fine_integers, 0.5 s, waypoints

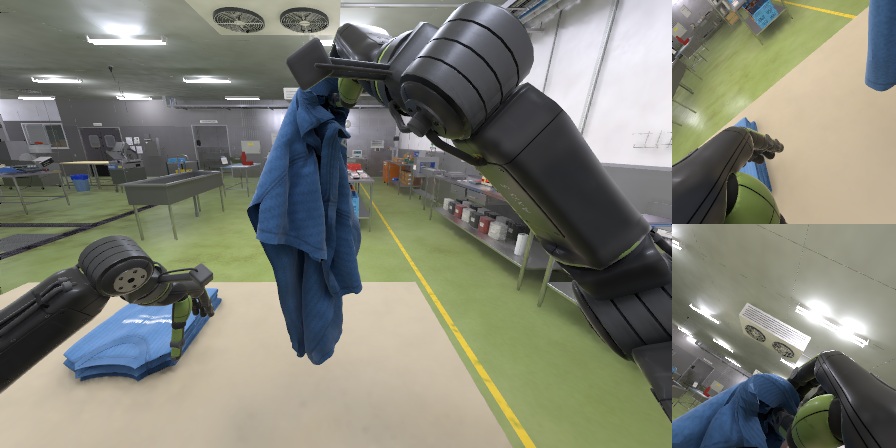R 521 2 1442, 87 31 -39, 37 13 92, 3, tips 16 46 120, 21 64 126, 4 64 126, -12 56 122, -28 58 109. L 536 283 1025, 0 0 -100, -100 0 0, 96, tips 15 12 123, 21 -106 124, 4 -106 125, -13 -107 122, -28 -104 102. Base. Head 0 17. Camera 116 1 1378, 95 0 -30, 0 -100 0
52073,214,144180,12619,17961,11867,348,1634,4559,12013,2055,6433,12635,437,6381,12604,-1240,5621,12179,-2806,5809,10925,53611,28262,102481,22212,-22180,16,9600,1501,1197,12309,2112,-10565,12424,401,-10618,12530,-1256,-10691,12154,-2816,-10436,10223,0,0,0,-13,3019

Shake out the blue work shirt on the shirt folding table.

48122,1033,133908,13298,18936,10909,0,1865,6467,11032,1987,4373,11889,456,5414,12192,-1242,5661,12181,-2799,5805,10926,53629,28290,102465,22223,-22189,10,9600,1500,1195,12310,2112,-10563,12425,401,-10616,12531,-1257,-10692,12153,-2817,-10435,10224,0,-3,1,-8,3043
